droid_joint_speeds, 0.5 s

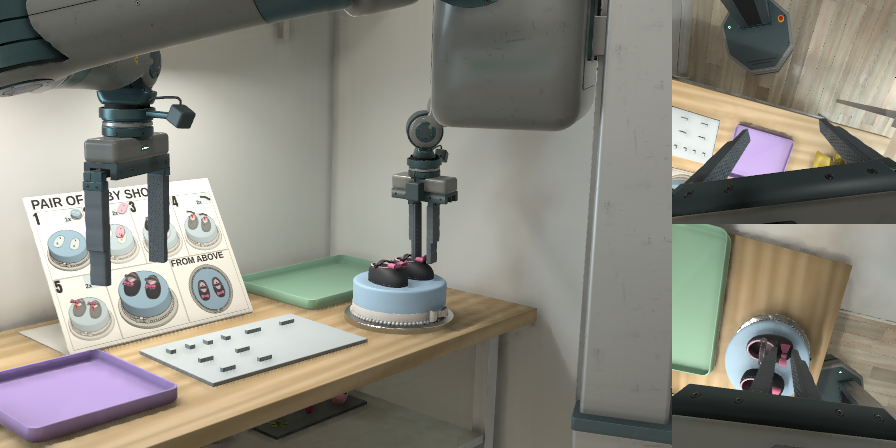R joints 2 91 -52 101 76 -43 -53, 308 -658 129, -2 -5 -100, -94 33 0, 25. L joints 73 36 -91 117 -107 87 -99, 504 137 265, 0 0 -100, 0 100 0, 128. Torso joints 945. Base. Camera -131 1167 549, 32 -93 -19, -94 -33 2

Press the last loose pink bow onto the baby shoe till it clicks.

[0.03, 0.26, 0.02, 0.20, 0.17, -0.01, -0.01, 0.60, 0.00, 0.00, 0.00, 0.00, 0.00, 0.00, 0.00, 0.00, 0.000, 0.000, 0.000, 0.000]
